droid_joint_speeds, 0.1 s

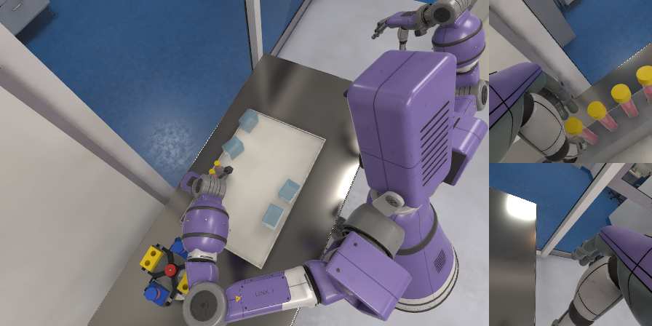R joints 6 66 66 115 71 -106 12, 323 -517 283, 0 0 -100, 96 -27 0, 96, tips 15 -12 123, 21 106 124, 4 106 125, -12 107 122. L joints 115 60 -100 111 53 -66 69, 543 241 124, 0 0 -100, -99 -13 0, 33, tips 15 -25 124, 24 -72 125, 6 -72 125, -10 -40 65. Torso joints 463. Base. Camera 150 319 1030, 34 -25 -91, -76 -64 -11

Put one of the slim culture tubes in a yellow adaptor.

[0.00, 0.00, 0.00, 0.00, 0.00, 0.00, 0.00, 0.00, 0.000, 0.000, 0.000, 0.000, 0.000, 0.000, 0.000, 0.000, 0.000, 0.000, 0.000, 0.000, 0.00, 0.00, 0.00, 0.00, 0.00, 0.00, 0.00, 0.62, 0.000, 0.000, 0.000, 0.000, 0.000, 0.000, 0.000, 0.000, 0.000, 0.000, 0.000, 0.000, 0.000, 0.000, 0.000, 0.00]
